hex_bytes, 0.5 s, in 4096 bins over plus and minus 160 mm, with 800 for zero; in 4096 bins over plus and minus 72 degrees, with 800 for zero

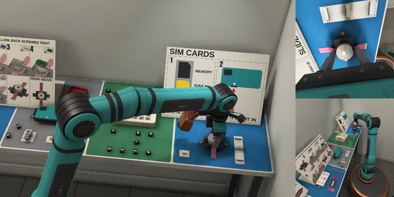R 295 1274 1112, 0 100 0, 2 0 -100, 62. Camera 1312, 1 69 72, 100 -2 0

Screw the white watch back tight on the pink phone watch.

8077F58017F580379C6EE
